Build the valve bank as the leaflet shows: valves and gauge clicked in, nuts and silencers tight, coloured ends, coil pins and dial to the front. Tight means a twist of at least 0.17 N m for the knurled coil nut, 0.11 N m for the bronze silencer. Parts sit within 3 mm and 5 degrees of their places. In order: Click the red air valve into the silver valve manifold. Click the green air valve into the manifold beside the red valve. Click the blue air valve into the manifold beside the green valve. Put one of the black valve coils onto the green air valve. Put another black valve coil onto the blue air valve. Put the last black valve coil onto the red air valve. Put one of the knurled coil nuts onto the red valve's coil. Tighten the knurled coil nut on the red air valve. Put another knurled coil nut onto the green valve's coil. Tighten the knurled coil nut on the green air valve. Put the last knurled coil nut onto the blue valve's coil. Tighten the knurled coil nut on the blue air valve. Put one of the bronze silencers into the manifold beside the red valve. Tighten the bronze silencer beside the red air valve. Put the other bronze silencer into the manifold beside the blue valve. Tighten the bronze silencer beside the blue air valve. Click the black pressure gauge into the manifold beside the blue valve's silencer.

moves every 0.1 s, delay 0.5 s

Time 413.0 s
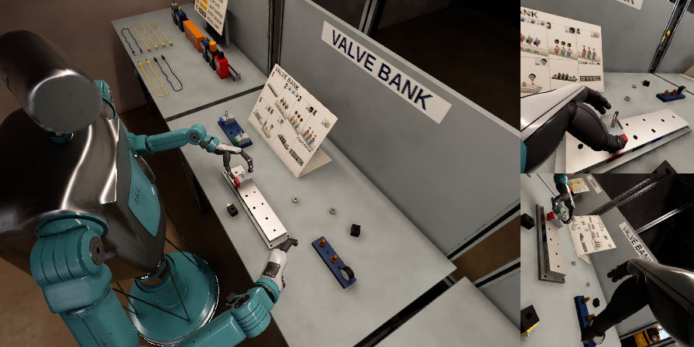C552 R521702328544584531522456587096t515488623i521606624m504606625e436688260 L482722425534565432411499455060t516489625i524412626m506414625e372702439

L501499498513514502500t500499500m500501500
L501499498512514502500t500494500i500502500m500504500
L501499498512514502500t500503500i500502500m500500501
L501498498513513501500t500501500i500501500m500501500
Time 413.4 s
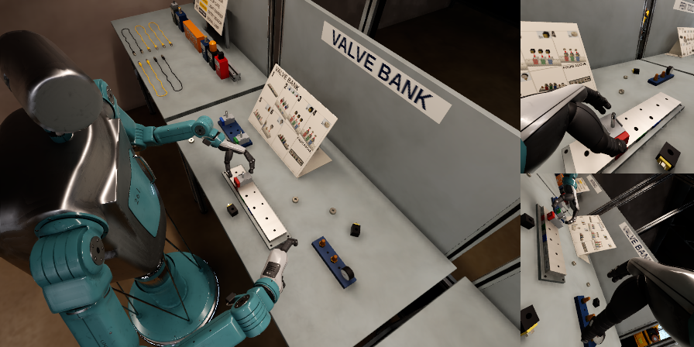C552 R521702328544584531522456587096t515488623i521606624m504606625e436688260 L482721424516578439404498473065t515493625i524412626m506413625e379700449

L501498497513513500500i500502500
L501498497513514499500i500501500m500501500
L500499497513514499500t500498500i500499500m500501500
L500499497512514498500t500491499i500502499m500505499
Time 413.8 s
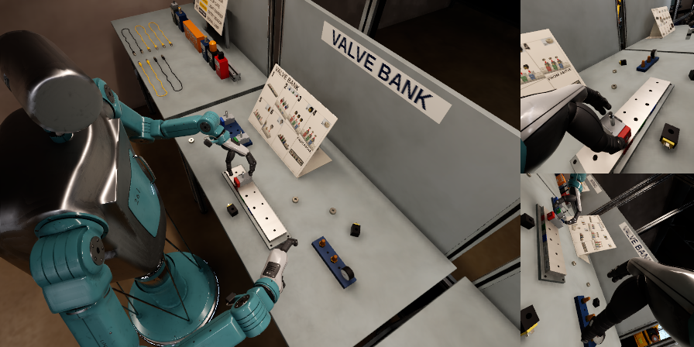C552 R521702328544584531522456587096t515488623i521606624m504606625e436688260 L482721424500590455400498496057t515487625i524414626m506417625e388695456

L500499497512514497500t500499500i500499500m500501500
L500499497512513497500t500492499i500504499m500505499
L499499497512513496500t500503500i500503500m500499500
L499500498512514496500t500501500i500502500m500501500
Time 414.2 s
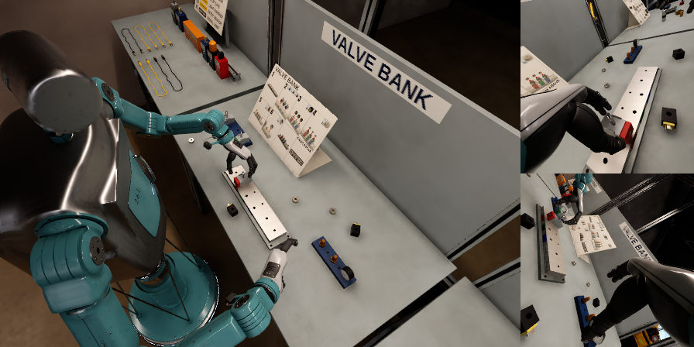C552 R521702328544584531522456587096t515488623i521606624m504606625e436688260 L482720424494596472401498513058t515489625i524416626m506417625e393693459

L499500498512514495500i500502500
L499499497511513495500i500502500
L498500497511513494500t500496500m500501500
L498500498511514493500t500499500i500502500m500502500
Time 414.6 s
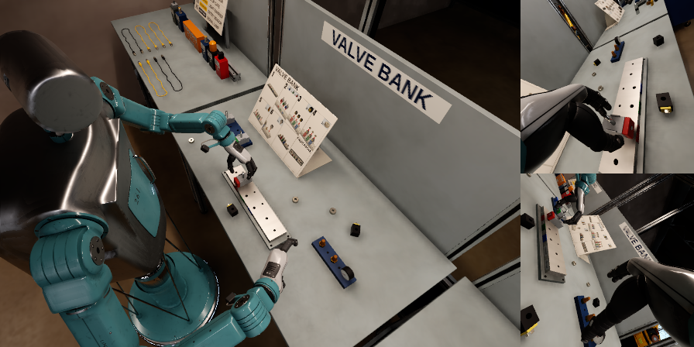C552 R521702328544584531522456587096t515488623i521606624m504606625e436688260 L482720423495600494406497535048t515483624i524418625m506421625e398690462

L498500497510514493500t500496500i500502500
L499500497510514493500t501491499i500505500m500505499
L499500498510514492500t500498500i500501500m500501500
L498500499509514491500t500502500i500501500
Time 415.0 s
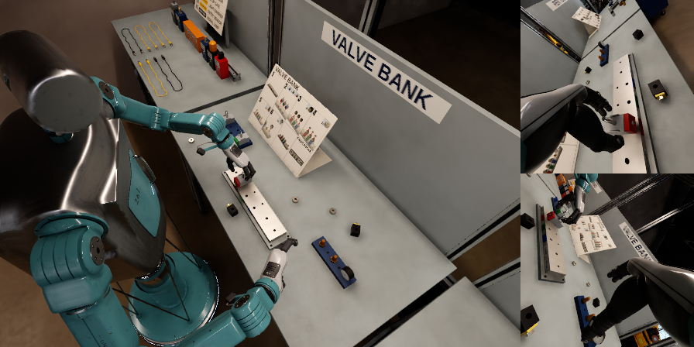C552 R521702328543584531522456587096t515488623i521606624m504606625e436688260 L482720423503599512415496552050t515485624i523420625m506421625e399688464

L497501498508514491500
L497501499508513491500
L498501499508513491500
L498500498507512491500
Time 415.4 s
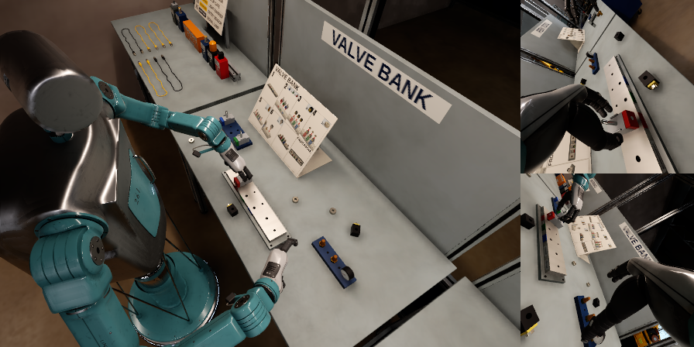C552 R521702328543584531522456587096t515488623i521606624m504606625e436688260 L482720422518595525427495568039t516479624i523424625m506424625e398687466

L497501497504509493500
L498501497502506495500
L499501498501503498500
hold
